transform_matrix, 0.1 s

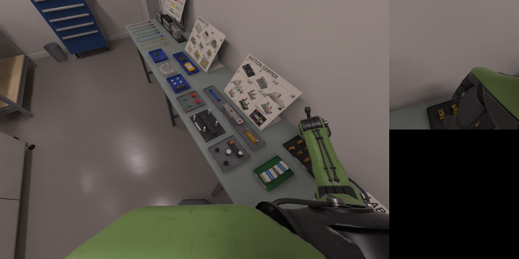R 473 -603 145, 36 -13 -92, -25 -97 4, 19, tips 15 23 124, 15 71 126, 7 44 74, -10 41 65. Base. Head -1 58. Camera 119 -2 780, 53 -1 -85, -2 -100 0
matrix: 0.901 -0.247 0.358 0.473 -0.214 -0.968 -0.129 -0.603 0.378 0.040 -0.925 0.145; gripper: 0.019; thumb: 0.015 0.023 0.124; index: 0.015 0.071 0.126; middle: 0.007 0.044 0.074; ring: -0.010 0.041 0.065
base: 0.000 0.000 0.000
head: -0.021 1.014

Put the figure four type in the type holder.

matrix: 0.931 -0.117 0.347 0.463 -0.098 -0.992 -0.074 -0.589 0.353 0.035 -0.935 0.101; index: 0.015 0.070 0.126; ring: -0.010 0.041 0.066
